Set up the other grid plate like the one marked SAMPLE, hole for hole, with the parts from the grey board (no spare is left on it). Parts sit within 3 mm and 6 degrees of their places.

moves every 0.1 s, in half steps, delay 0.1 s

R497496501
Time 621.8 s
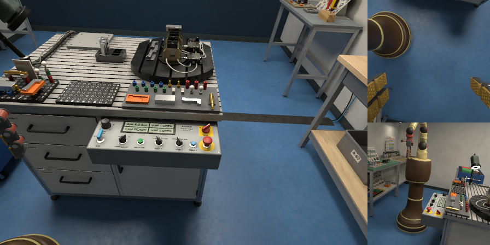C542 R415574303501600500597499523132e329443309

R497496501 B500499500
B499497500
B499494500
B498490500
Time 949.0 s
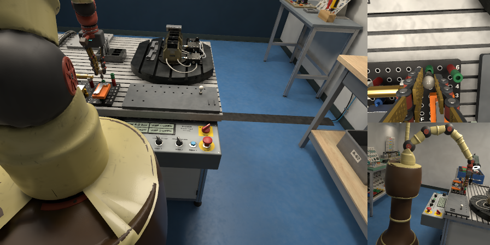C542 R402629478501600500600499499019e420488403

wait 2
R503498499
hold
R504500500
R506500500
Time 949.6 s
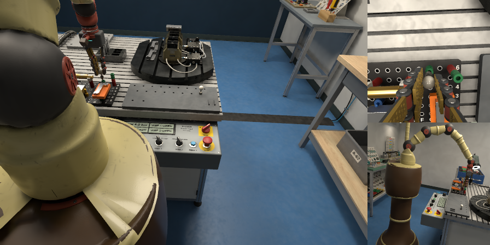C542 R402630478502600500600498499019e420488404

R505502498
R503502497
R502502496
R501502498
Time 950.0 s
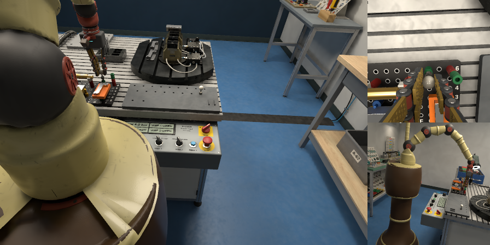C542 R402631479501600500600499499019e420489404

R503502499
R503502499
R503502497
R502502496
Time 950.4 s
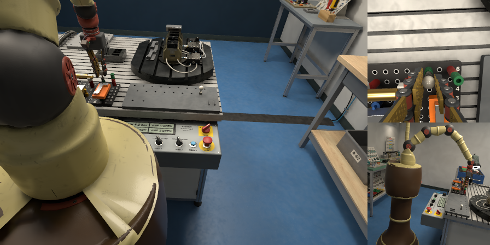C542 R402632479502600500600498499019e420489404

R503502497
R503502499
R503502499
hold
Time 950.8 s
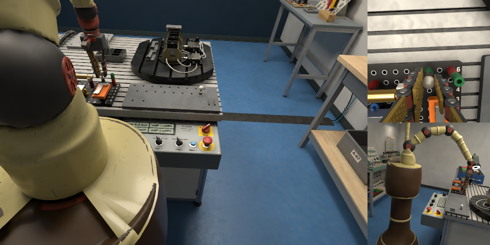C542 R402633478501600500600499499019e420490405

hold
R503500497500500500515
R503500497500500500511
hold
hold
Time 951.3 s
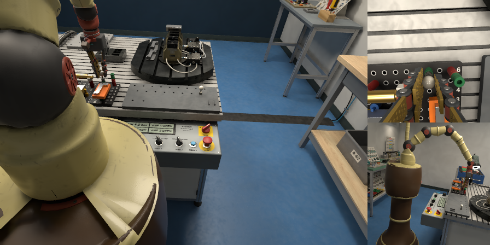C542 R402633479502600500600498499020e420490405

hold
hold
hold
hold
hold
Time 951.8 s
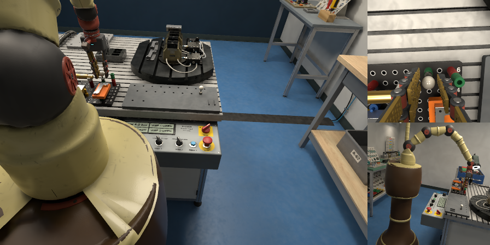C542 R402634478502600500600498499030e420490405

hold
hold
R504496500
hold
R505496498
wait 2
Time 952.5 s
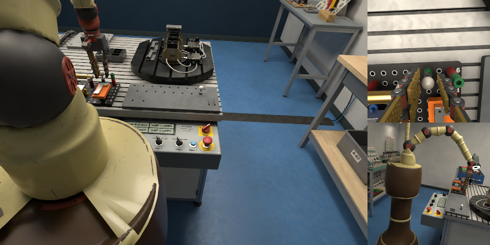C542 R403633479502600500600498499030e420490405

hold
R503492499
R503482499
R501468498
R503456499
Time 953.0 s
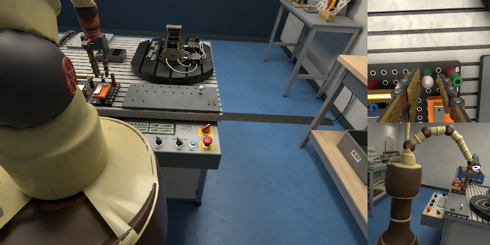C542 R403632479502600500600498499030e420490405

R514452497502500501500
R533454494
R562470491
R589486489
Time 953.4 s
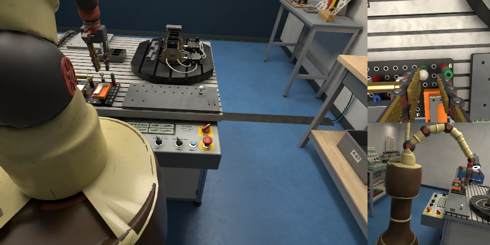C542 R406623478501600501600499499030e422484401

R609500489
R612500491
R611498488
R609496483
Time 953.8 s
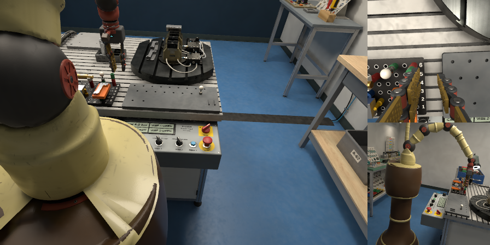C542 R427623477501600500600499499030e432480401

R611494484
R611496484
R610496485
R606494486
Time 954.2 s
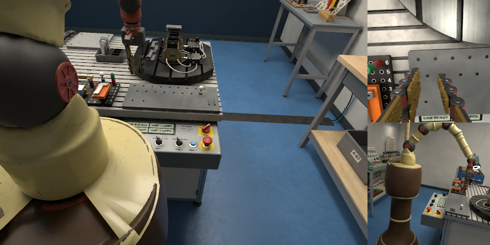C542 R449623474501600500600499499030e444478400

R605494488
R605496488
R607496488
R608496486
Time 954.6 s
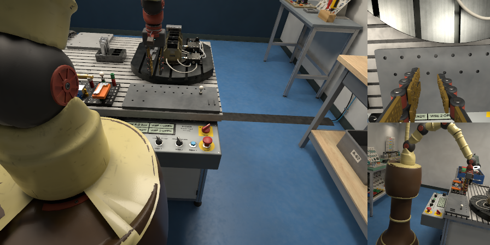C542 R471623472500600500600500499030e456478398

R608496486
R604498485
R605498483
R603496482
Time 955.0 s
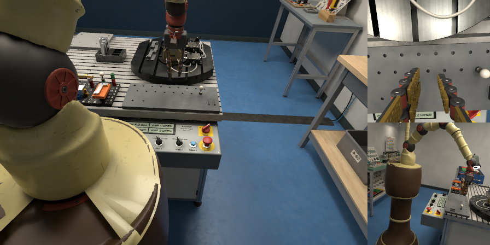C542 R493623470500600500600500499030e468480397

R599494485
R592496488
R580498490
R567500491
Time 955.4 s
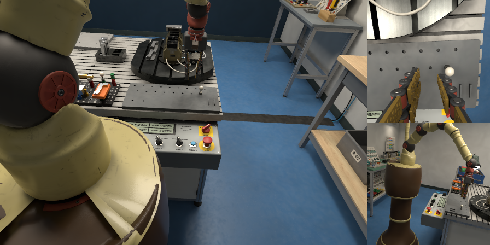C542 R512623467500600500600500499030e479482395

R549504492
R534510492
R518514494
R509518495
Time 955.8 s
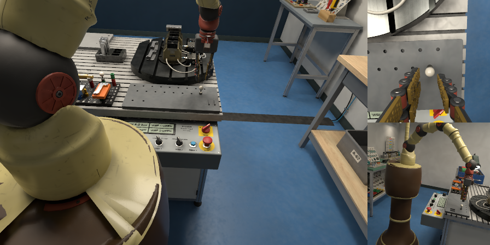C542 R522625467501600500600499499030e485486395

R502520496
R499516497
R499512497
R499508497
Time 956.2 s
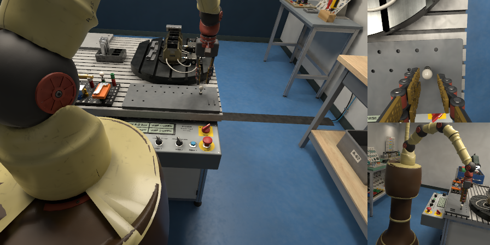C542 R523629466501600500600499499030e486489396

R499506497
R497504497
R497502497
R499500497
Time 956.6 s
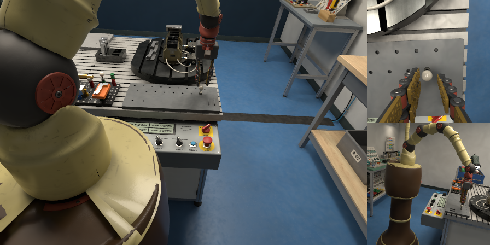C542 R523631466501600500600499499030e486490397

Re508506516
hold
hold
R497498497
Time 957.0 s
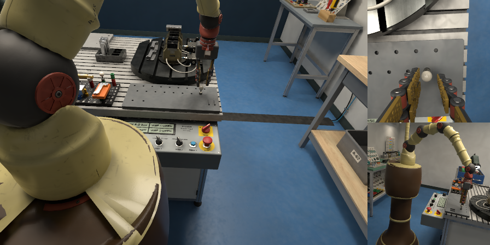C542 R523631466501600500600499499030e487490398

hold
R497498497
R497500497
R495508496
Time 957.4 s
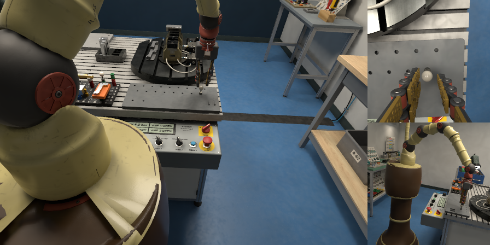C542 R523632466501600500600499499030e487490398

R495516496
R495518496
R495516496
R497512497
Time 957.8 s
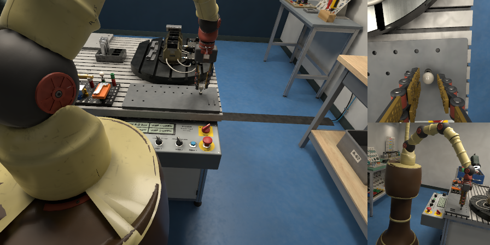C542 R522635466501600500600499499030e487492398

R497510497
R499508497
R497506497
R497504497
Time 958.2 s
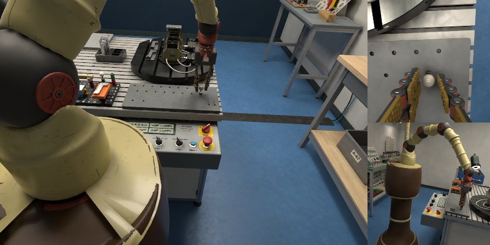C542 R522638466501600500600499499030e487494399

R498500499500500500500
hold
hold
hold
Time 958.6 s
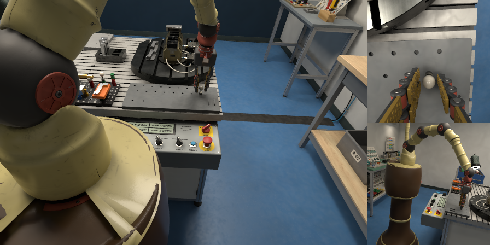C542 R522639466501600500600499499030e487495400

hold
hold
R497496497
R495496496
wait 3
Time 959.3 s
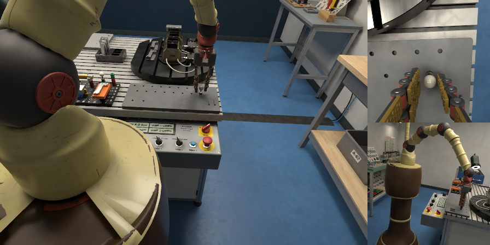C542 R522639466501600500600499499030e487494400

R499496497500500500470
hold
hold
hold
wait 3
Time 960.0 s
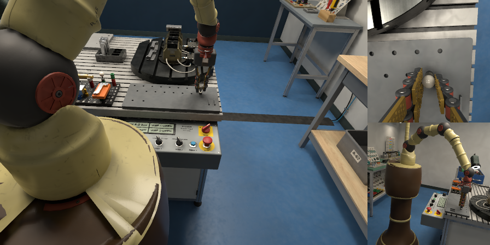C542 R522639466501600500600499499020e487494400

hold
hold
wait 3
R498488499
R498480499
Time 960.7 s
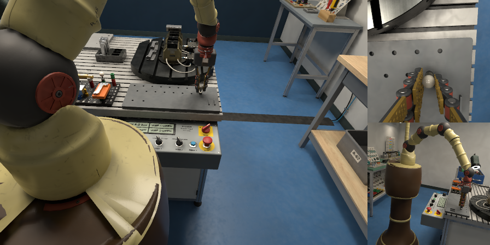C542 R522639466501600500600499499019e487494400

R499464497
R500454496
R500436496
R499424497
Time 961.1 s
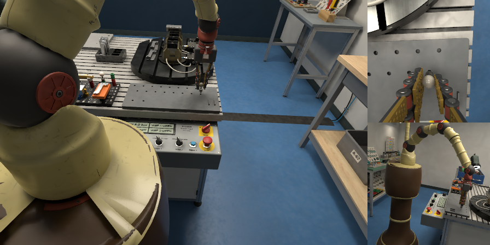C542 R522634466501600500600499499019e486491398

R489416500
R472424499
R439448505
R410476508
